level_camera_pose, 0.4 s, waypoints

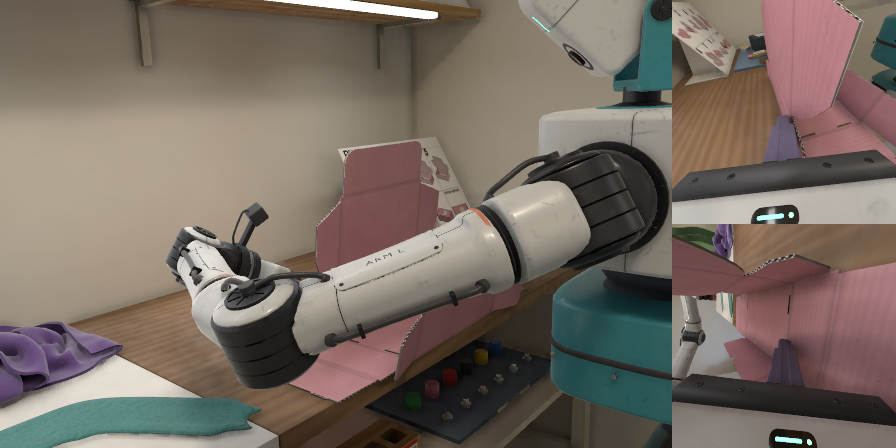R 226 364 1061, -60 57 -57, 40 82 40, 0. L -26 319 952, 68 47 56, 63 0 -78, 0. Base. Camera 380, -1 20 98, 100 4 0
R556591515440557443540582540000 L494580488568547556563500422000 B500500500

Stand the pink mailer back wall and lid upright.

R557594516441559444543581541000 L485582486564552557567499426000
